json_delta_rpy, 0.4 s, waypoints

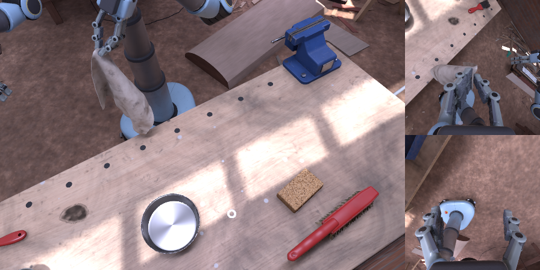R 515 -241 980, 0 0 -100, 0 -100 0, 104. L 448 229 1185, 47 -42 -78, -10 -90 43, 2. Camera 880 651 1626, -49 -22 -85, -28 96 -9

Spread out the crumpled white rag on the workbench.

{"left": {"position": {"x": 0.3, "y": 0.0, "z": 0.2}, "grip": 0.00}}
